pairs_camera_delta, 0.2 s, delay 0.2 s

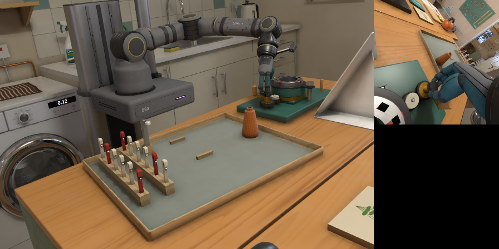R 261 -108 1106, 10 93 36, -44 36 -82, 17, tips 8 24 104, 17 54 105, 3 53 105. Base. Camera 1264, -9 -93 -36

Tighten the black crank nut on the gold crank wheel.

position x=+0 y=-1 z=+0 rotation rx=+1.4 ry=+9.2 rz=+3.5 grip=+4 thumb thumb_x=+0 thumb_y=-2 thumb_z=+0 index index_x=+0 index_y=+1 index_z=+0 middle middle_x=+0 middle_y=+2 middle_z=+0 | base forward=+0 left=+0 turn_left=+0.0
